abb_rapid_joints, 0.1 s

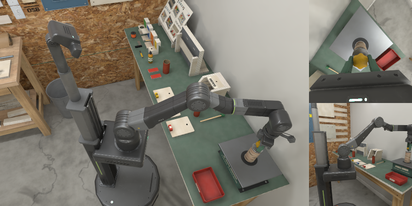R joints -3 59 31 0 90 -160, 768 -24 275, 0 0 -100, -29 -96 0, 42. Torso joints 543. Base. Camera 288 -621 1288, -7 61 -79, 99 13 2
MoveAbsJ [-3.3,59.0,30.6,0.2,90.5,-159.9], vmax, fine, tool0;
g_MoveTo 42.4;
Set_torso [543.4];
Set_base [0.0,0.0,0.0];

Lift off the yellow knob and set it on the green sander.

MoveAbsJ [-3.3,58.8,30.5,0.2,90.7,-159.7], vmax, fine, tool0;
g_MoveTo 36.5;
Set_base [0.0,0.1,0.0];
